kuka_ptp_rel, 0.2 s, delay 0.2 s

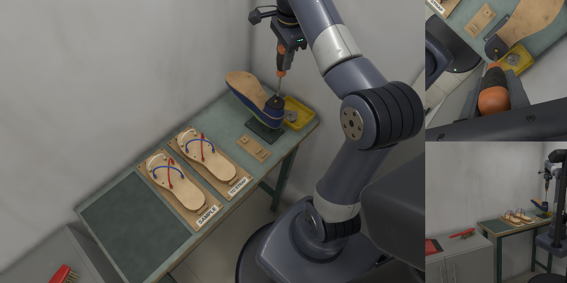R joints 29 11 62 0 106 -91, 386 -180 338, 0 0 -100, 88 -47 0, 29. Torso joints 427. Base. Camera 56 363 884, 43 -35 -83, -70 -71 -7

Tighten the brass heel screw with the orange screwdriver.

PTP_REL {A1 -0.01, A2 0.35, A3 -0.50, A4 0.04, A5 0.15, A6 -21.39}
GRIP(0.0)
